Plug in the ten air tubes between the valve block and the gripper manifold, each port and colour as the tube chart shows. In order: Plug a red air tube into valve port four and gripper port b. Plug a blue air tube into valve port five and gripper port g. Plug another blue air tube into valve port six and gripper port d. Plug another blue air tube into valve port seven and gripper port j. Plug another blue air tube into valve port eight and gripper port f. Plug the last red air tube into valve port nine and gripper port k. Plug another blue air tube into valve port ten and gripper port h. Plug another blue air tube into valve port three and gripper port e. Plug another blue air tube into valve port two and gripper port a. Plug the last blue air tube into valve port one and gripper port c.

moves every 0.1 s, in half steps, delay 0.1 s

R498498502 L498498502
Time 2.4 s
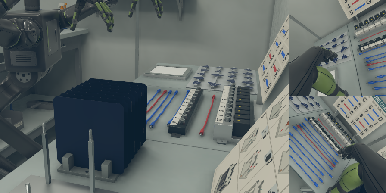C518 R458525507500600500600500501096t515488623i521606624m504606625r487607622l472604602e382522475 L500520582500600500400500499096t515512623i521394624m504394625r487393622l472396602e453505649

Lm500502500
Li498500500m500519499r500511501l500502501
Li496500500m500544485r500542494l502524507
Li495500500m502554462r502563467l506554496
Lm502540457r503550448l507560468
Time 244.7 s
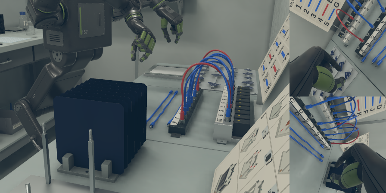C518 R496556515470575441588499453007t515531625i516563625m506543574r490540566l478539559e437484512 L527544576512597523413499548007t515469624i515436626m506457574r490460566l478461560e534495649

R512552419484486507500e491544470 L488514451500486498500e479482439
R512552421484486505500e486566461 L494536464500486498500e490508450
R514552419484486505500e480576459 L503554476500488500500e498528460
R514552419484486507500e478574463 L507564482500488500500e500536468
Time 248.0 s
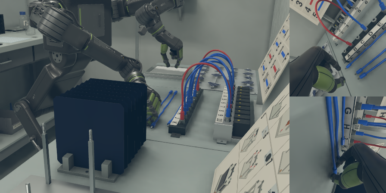C518 R501594482474558423595499468007t514531625i515563625m506543574r490540566l478539559e432523499 L528567565508597525405500531007t515469624i515436626m506457574r490460566l478461560e530504631

Rt501506500i501495500
hold
Rt501506500i501494500
R498500502t500506499i501492499 L500498502
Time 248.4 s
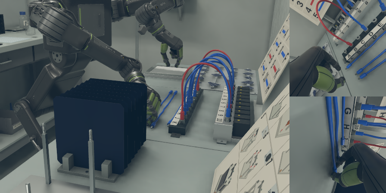C518 R501594482474558423595499468001t515536625i515561626m506543574r490540566l478539559e432523499 L528567565508597525405500531007t515469624i515436626m506457574r490460566l478461560e530504631

Rt500506499i501492499
Rt501505498i501492497
Rt502513495i503484494m500500498r500501498l501501498
Rt503521491i504477490m500500497r500500497
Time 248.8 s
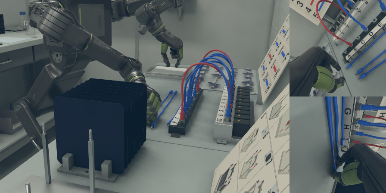C518 R501594482475558423595499468000t515537624i516559626m506544574r490540565l479539559e432523499 L528567565508597525405500531007t515469624i515436626m506457574r490460566l478461560e530504631

Rt503523490i505476489r500500497l501501497
Rm500500497r500500497
Rt504521492m501500497r500500497l500500498
Rt505519493i504480492m500500497r500500497l500500498
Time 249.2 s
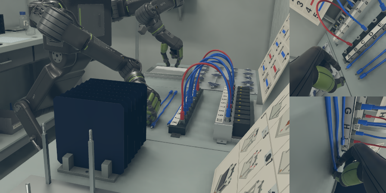C518 R501594482474558423595499468000t513538624i516558626m506544570r490540561l479540556e432523499 L528567565508597525405500531007t515469624i515436626m506457574r490460566l478461560e530504631

Rt505521492i504478491m500500497r500500497l500500498
Rt505523490i504477490m500500497l500501498
Rm500500497r500501497l500501498
Rt505522491m500500497l500501498
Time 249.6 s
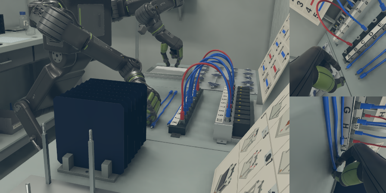C518 R501593481474558422595499468000t514539624i518558626m506544565r490541558l478541553e432523499 L528567565508597525405500531007t515469624i515436626m506457574r490460566l478461560e530504631

hold
R498502506m500501498r500501499l500501499 L500500502
R498496506 L498504500
R500482506504500500500 L498508496
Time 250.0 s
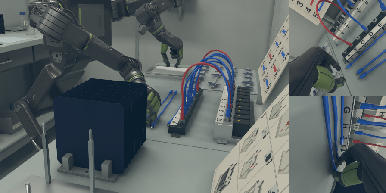C518 R501593482474558423595499468000t514539624i519558626m506545563r490542556l478542551e432523499 L528568564508597525405500531007t515469624i515436626m506457574r490460566l478461560e530504630

R502456506508500498500t506522491r499501499 L496514492
R504426508512498497500t505517493i500481492l500500499 L494518490502498498500
R505406514518498495500t505510497i499488496m500500499r500501499 L494522490
R507394514522498493500i500489496e466442492 L493522488
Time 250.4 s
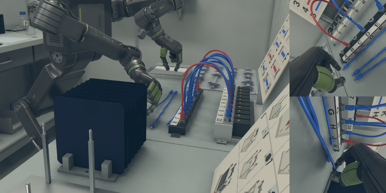C518 R502580483476565428595500469000t516538624i516558626m506545563r490543556l478542551e426516497 L527571562509596526405500530007t515469624i515436626m506457574r490460566l478461560e529507627

R509390514524498493500t503511497e468440496 L496522490502500500500
R511388515524498493500t501511496 L496522490
R509392516524498493500t500512496 L496522490502500500500
R507406514520500495500 L496518490
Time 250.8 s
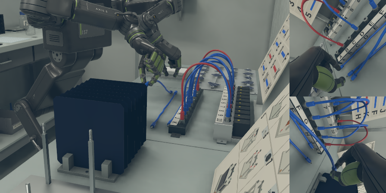C518 R504557487482578440596500470000t518537625i516558626m506545562r490543555l478542550e419504496 L526577559509596528405500530007t515469624i515436626m506457574r490460566l478461560e528510623

R504430510516500495500 L496514492500498498500
R502456506510500498500 L498508498
R500480504 L498502500500500500500
R500492504t499511496
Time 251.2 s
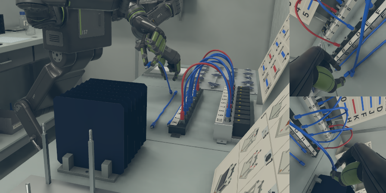C518 R505547488483583447596500471000t518537625i516558626m506545562r490543555l478542550e417501496 L526579558509596528404500530007t515469624i515436626m506457574r490460566l478461560e527511621

hold
hold
hold
hold
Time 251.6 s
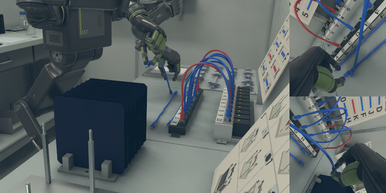C518 R505547488483583447596500471000t517537624i516558626m506545562r490543555l478542550e417501496 L526579558509596528405500530007t515469624i515436626m506457574r490460566l478461560e527511621

hold
hold
hold
hold
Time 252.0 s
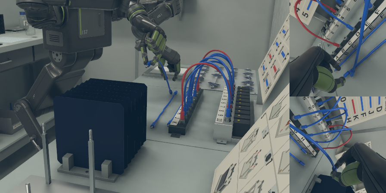C518 R505547488483583447596500471000t516537624i516558626m506545562r490543555l478542550e417501496 L526579558509596528405500530007t515469624i515436626m506457574r490460566l478461560e527511621

hold
hold
hold
hold
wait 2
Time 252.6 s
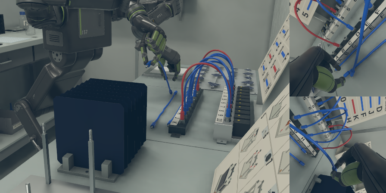C518 R505547488483583447596500471000t516537624i516558626m506545562r490543555l478542550e417501496 L526579558509596528405500530007t515469624i515436626m506457574r490460566l478461560e527511621

Rt499511496
hold
hold
hold
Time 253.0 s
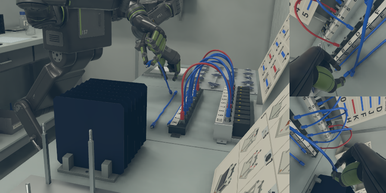C518 R505547488483583447596500471000t515537624i516558626m506545562r490543555l478542550e417501496 L526579558509596528405500530007t515469624i515436626m506457574r490460566l478461560e527511621

hold
hold
L502518502
L504540500498500500500
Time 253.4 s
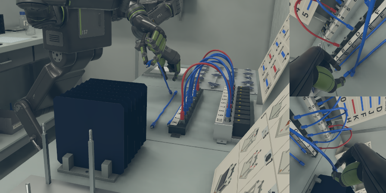C518 R505547488483583447596500471000t514537624i516558626m506545562r490543555l478542550e417501496 L526582558509596528405500530007t515469624i515436626m506457574r490460566l478461560e527512621

L504552498
L504550498496502500500e498528492
L502538502e498518494
L502520502
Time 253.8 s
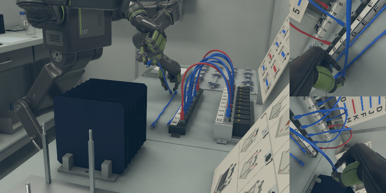C518 R505547488483583447596500471000t514537624i516558626m506545562r490543555l478542550e417501496 L527591557509596526405500531007t515469624i515436626m506457574r490460566l478461560e526518620

L500506504
hold
Rt502511497
L500498502
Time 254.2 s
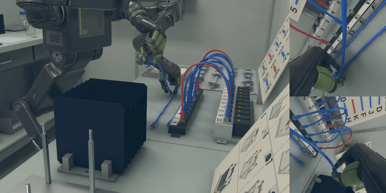C518 R505547488483583447596500471000t514537624i516558626m506545562r490543555l478542550e417501496 L527592557509596526405500531007t515469624i515436626m506457574r490460566l478461560e527518620

hold
hold
L498498502t500495500i501506500
L496498502
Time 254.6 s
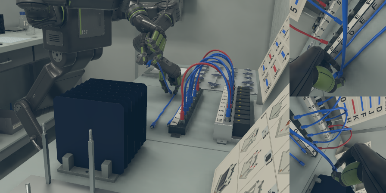C518 R505547488483583447596500471000t515537624i516558626m506545562r490543555l478542550e417501496 L527592557509596526405500531004t515467624i516439626m506457574r490460566l478461560e527518620

Lt500495500i501507500
L498498502t500496500i500507500
Lt500497499i500505498
Lt501490496i502511495m500500497r500500498l501499498
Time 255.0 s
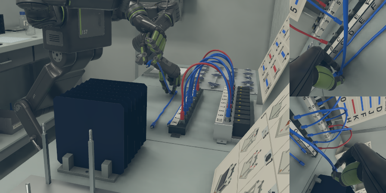C518 R505547488483583447596500471000t515537624i516558626m506545562r490543555l478542550e417501496 L526592557509596526405500531001t515466625i516443627m506457574r490460566l478461560e526518620

Lt502483494i503516493r500500497
Lt502482493i503516493m500500497r500500497l501500497
R500498504 Lm500500497r500500497l501500497
R502498508504500498500 L500494502496500502500m500500497r500500497
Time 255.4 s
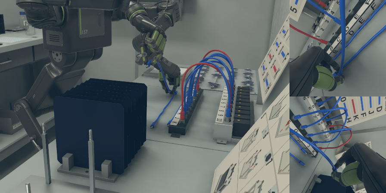C518 R505547488483583447596500471000t515537624i516558626m506545562r490543555l478542550e417501496 L526592557509596526405500531000t515464624i516444625m506457571r490460562l479461557e526518620

R503498516510502496500 L500488504492498502500m500500497r500500497l500500498
R507500526520504491500 L500482506484498505500t502484494m500500497r500500497l500500498
R510500536525506487500e500502500 L500476506478500505500
R512500539529506485500 L502472508476500507500m500500497r500499497l500499498
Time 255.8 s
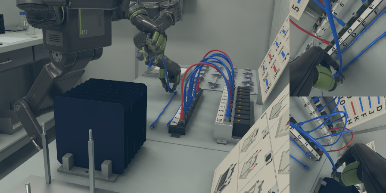C518 R507548493487590459595498468000t515537624i516558626m506545562r490543555l478542550e417502496 L526589557506599516405501530000t515464624i516444625m506456567r491460559l479460554e530517625

R512502541531506484500 L504468510476500507500
R514504541533506486500 L509466512474500507500m500500497l500499498
R514504539531506486500 L511464515474500509500
R512502539531506484500 L515462519474500509500m500499498r499499499l500499499e521486565
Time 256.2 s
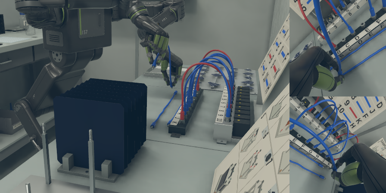C518 R510550503498599485593496462000t515537624i516558626m506545562r490543555l478542550e416504495 L528581559499600495405500530000t515464624i516444625m506456564r491459557l478459552e535516637

R512504541533506484500 L515460519474500507500
R512504541533506484500t503512496 L515460519474500507500
R512504541531506484500e496514496 L517462519474500509500r500498499
R512506541531506486500 L517462521474498509500
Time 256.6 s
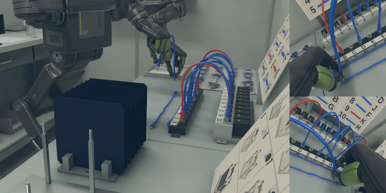C518 R513551512508600506591496458000t515537624i516558626m506545562r490543555l478542550e414508494 L531574561493597478404500530000t515464624i516444625m506455563r490458556l478458551e538514651

R512506539531506486500 L517462519474498507500
R512506539531506484500 L515464519474500507500
R512506541531506484500 L515462519474500507500
R512506541533506484500 L515462519476500507500
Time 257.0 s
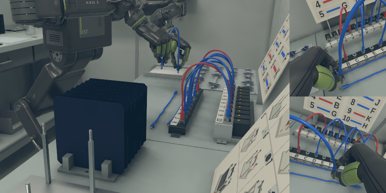C518 R517553521519594529588497453000t516537624i516558626m506545562r490543555l478542550e413513493 L535566565488591460404500529000t515464624i516444625m506455563r490457556l478458551e539515665

R512506539533506484500 L515462519474500507500
R510508540531506486500 L515464517474500507500
R510508538527506487500 L515466517476500507500
R507504528521504489500e500514502 L511474513484500507500
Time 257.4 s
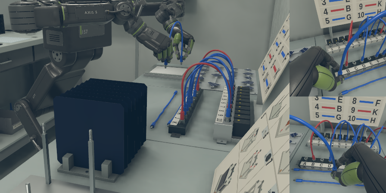C518 R520554530530582548586499449000t516537624i516558626m506545562r490543555l478542550e412519493 L538558567484581444404500529000t515464624i516444625m506455563r490457556l478458551e537517678

R503502518514502493500 L506482508490500504500
R500500510506502496500 L500490504494500500500
L498496502
R498498500500500500500 L498498500
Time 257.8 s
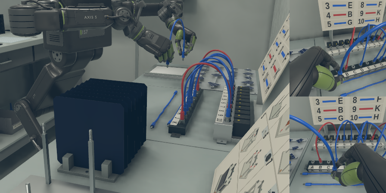C518 R521554533534578553585499447000t516537624i516558626m506545562r490543555l478542550e412520493 L539556568482578440404500529000t515464624i516444625m506455563r490457556l478458551e537518681

hold
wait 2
Rt501512496
hold
L496498500
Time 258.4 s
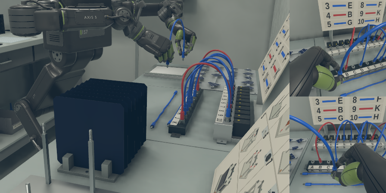C518 R521554533533578553585500447000t515537624i516558626m506545562r490543555l478542550e412520493 L539556568482578440404500529000t515464624i516444625m506455563r490457556l478458551e537518681

hold
hold
hold
R500502500500506500500 L510500498e500492496
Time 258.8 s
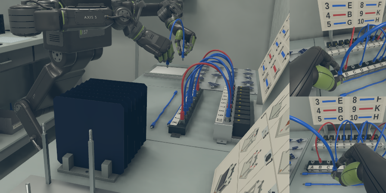C518 R521554533533578553585499447000t515537624i516558626m506545562r490543555l478542550e412520493 L539556568482578440404500529000t515464624i516444625m506455563r490457556l478458551e537518680

R504506496500512500500 L526502495
R510510492500522502500 L545504488498498502500
R515512489498530500500 L561506483498496502500
R519518487498536500500e528506507 L571512480
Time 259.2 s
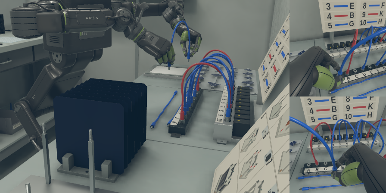C518 R523557530540579547576500435000t515537624i516558626m506545562r490543555l478542550e414522493 L548557565482577439404499527000t515464624i516444625m506455563r490457556l478458551e537518679

R521520487498538500500 L573510480500496500500
R519520487498538500500t501513496i502488496 L571510476498496500500
R517520487498536500500t501515495i502485495 L565512471498496500500
R519516487498536500500t501511496i502489496 L556510457
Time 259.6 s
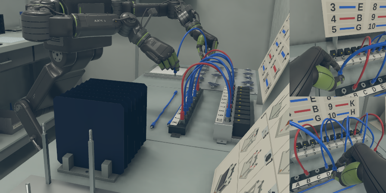C518 R528562527552579533555499417000t515538624i516559626m506545562r490543555l478542550e422525495 L564560560483577439403499525000t515464624i516444625m506455563r490457556l478458551e538519672

R521518487498538502500 L545508444498496500500e505504434
R523520489498538502500 L537510436e502504426
R524518491498538500500t502514496i502487496 L533510430500496498500e498506420
R524516491498538500500t502511497i502489497 L531512430500496500500e492510418
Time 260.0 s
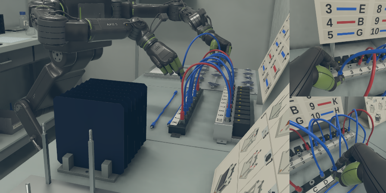C518 R534566523558580517529499404000t515538624i516559626m506545562r490543555l478542550e433528500 L573563546484577438403499523000t515464624i516444625m506455563r490457556l478458551e539520657

R524516491498536500500t502512496i502488496 L529510433498496500500e490512412
R526518491498534500500t501511496e554510533 L525514441498496500500
R524520491498532502500i501488496e552508535 L520518451
R520522493498522500500t502512496i501487496e537510528 L512518465
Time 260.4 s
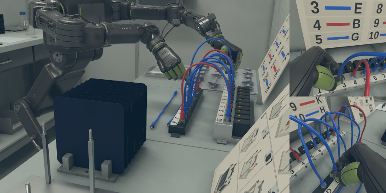C518 R540570520560580501504498400000t515538624i516559626m506545562r490543555l478542550e444530507 L580566533485576437402498522000t515464624i516444625m506455563r490457556l478458551e536522641

R514528497500514500500t502511496i501489496 L505524480500498498500
R508522498 L502518492
R504514500 L500510496
R500508502
